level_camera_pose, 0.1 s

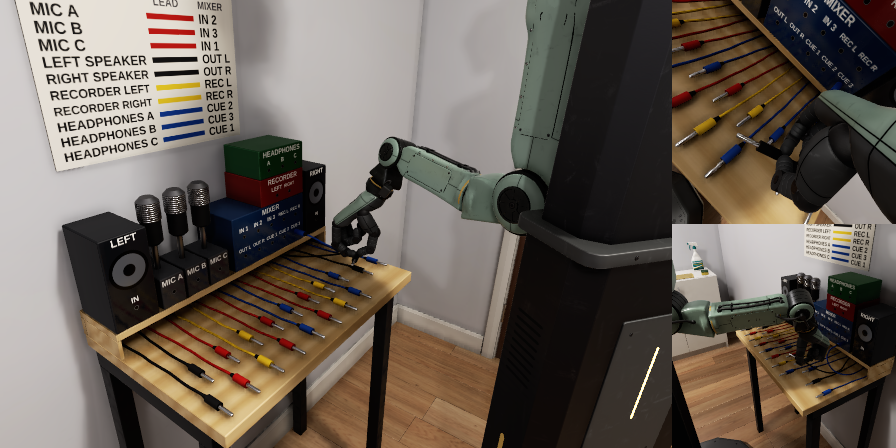R 62 476 919, 17 97 -14, -92 21 33, 0, tips 22 45 128, 25 65 131, 8 54 80, -14 50 71. Base. Camera 539, 1 39 92, 100 -2 0
R515619480517597486408521533000t500500500i500500500m500500500r500500500 B500500500

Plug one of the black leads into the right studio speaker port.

R513617482514596478421525557000t501508497i501492496m500500498
